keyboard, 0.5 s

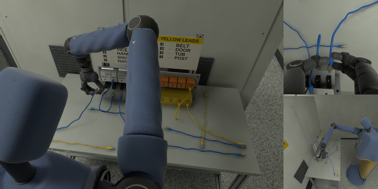R -284 923 938, 11 99 -3, -96 11 27, 5, tips 0 -15 158, 15 10 161, -15 14 160. Base. Camera 1073, 0 71 71, 100 0 0

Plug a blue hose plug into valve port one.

> d19 f90 w31 k1 q8 l7 x5
